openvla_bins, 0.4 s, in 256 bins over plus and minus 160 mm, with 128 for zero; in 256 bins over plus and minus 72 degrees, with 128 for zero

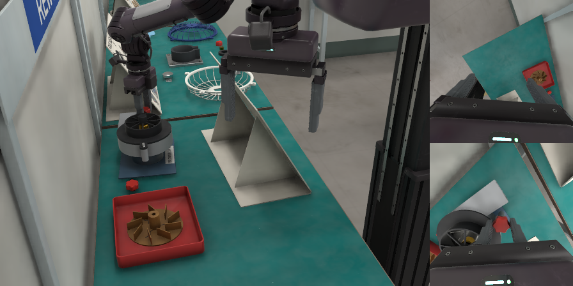R -212 -100 1418, 4 87 50, 38 -47 79, 35. L 79 -38 667, 4 86 50, -94 -14 32, 110. Base. Camera 1514, -4 -86 -50

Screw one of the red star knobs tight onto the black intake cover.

128 126 128 128 130 129 0 128 128 128 128 128 128 255 128 128 128
